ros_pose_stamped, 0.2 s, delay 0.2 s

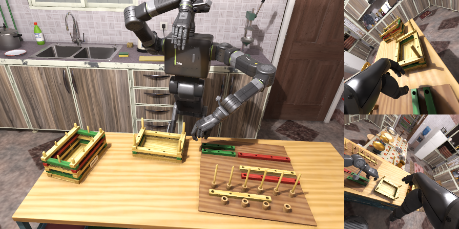R 367 50 502, 0 0 -100, 100 0 0, 96, tips 15 -12 123, 21 106 124, 4 106 125, -13 107 122, -28 104 102. L 538 190 103, 2 -7 -100, -43 90 -7, 34, tips 15 -22 124, 24 -71 126, 6 -71 126, -10 -41 66, -21 -39 59. Base. Camera 1446 273 806, -82 -21 -54, -26 97 2
right_pose: {position: {x: 0.3668, y: 0.0499, z: 0.5024}, orientation: {x: -0.707, y: -0.708, z: 0.001, w: 0.002}}
right_gripper: {position: 0.0960}
right_thumb: {thumb_x: 0.0150, thumb_y: -0.0120, thumb_z: 0.1231}
right_index: {index_x: 0.0211, index_y: 0.1057, index_z: 0.1242}
right_middle: {middle_x: 0.0040, middle_y: 0.1062, middle_z: 0.1253}
right_ring: {ring_x: -0.0125, ring_y: 0.1067, ring_z: 0.1216}
right_little: {little_x: -0.0281, little_y: 0.1044, little_z: 0.1022}
left_pose: {position: {x: 0.5383, y: 0.1897, z: 0.1026}, orientation: {x: -0.219, y: 0.975, z: -0.038, w: 0.001}}
left_gripper: {position: 0.0342}
left_thumb: {thumb_x: 0.0147, thumb_y: -0.0221, thumb_z: 0.1243}
left_index: {index_x: 0.0236, index_y: -0.0713, index_z: 0.1258}
left_middle: {middle_x: 0.0060, middle_y: -0.0712, middle_z: 0.1257}
left_ring: {ring_x: -0.0102, ring_y: -0.0405, ring_z: 0.0664}
left_little: {little_x: -0.0214, little_y: -0.0392, little_z: 0.0594}
base: {forward: 0.0000, left: 0.0000, turn_left: 0.000}

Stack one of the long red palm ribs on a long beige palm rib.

right_pose: {position: {x: 0.3672, y: 0.0489, z: 0.5025}, orientation: {x: -0.707, y: -0.708, z: 0.000, w: 0.002}}
right_thumb: {thumb_x: 0.0149, thumb_y: -0.0119, thumb_z: 0.1231}
left_pose: {position: {x: 0.5247, y: 0.2973, z: 0.0870}, orientation: {x: -0.425, y: 0.905, z: -0.027, w: 0.001}}
left_gripper: {position: 0.0343}
left_thumb: {thumb_x: 0.0149, thumb_y: -0.0216, thumb_z: 0.1243}
left_ring: {ring_x: -0.0103, ring_y: -0.0406, ring_z: 0.0658}
left_little: {little_x: -0.0214, little_y: -0.0388, little_z: 0.0598}
